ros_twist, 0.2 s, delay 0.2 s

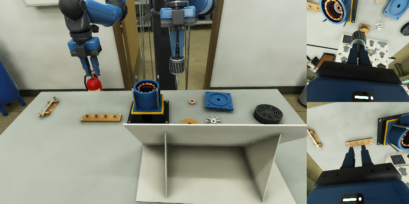R 451 -281 201, 0 0 -100, 0 100 0, 23. L 508 31 291, 25 1 -97, 0 100 1, 11. Camera 1042 -4 525, -78 -7 -63, -5 100 -6

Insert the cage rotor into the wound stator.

right_twist: {linear: {x: 0.000, y: 0.000, z: 0.000}, angular: {x: 0.00, y: 0.00, z: 0.00}}
right_gripper: {position: 0.023}
left_twist: {linear: {x: -0.048, y: -0.066, z: 0.004}, angular: {x: 0.00, y: 0.00, z: 0.00}}
left_gripper: {position: 0.000}
